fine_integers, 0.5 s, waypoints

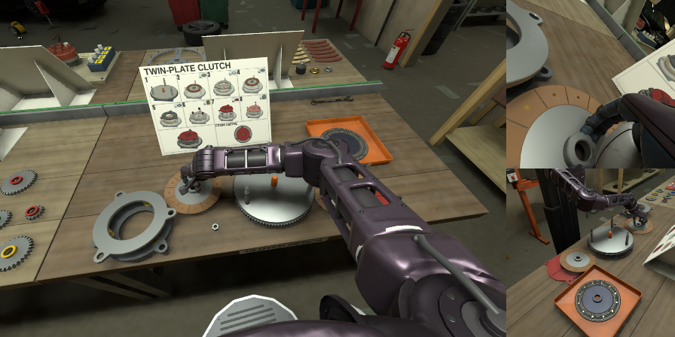R 523 87 877, -4 7 -100, 85 53 0, 32, tips 13 14 104, 21 59 106, 6 59 105, -8 36 47, -18 35 42. Base. Head -13 52. Camera 126 -18 1433, 60 -14 -79, -23 -97 0
52286,8723,87740,-14876,-26878,-613,3194,1254,1434,10432,2102,5885,10574,570,5890,10482,-847,3594,4695,-1838,3538,4227,0,0,0,-2310,9070

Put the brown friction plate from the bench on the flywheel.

51682,9778,87729,-14862,-26886,-621,1717,1587,4303,9574,1823,4099,10047,509,4609,9994,-865,3542,4673,-1789,3494,4254,-2,-7,-1,-2310,9070
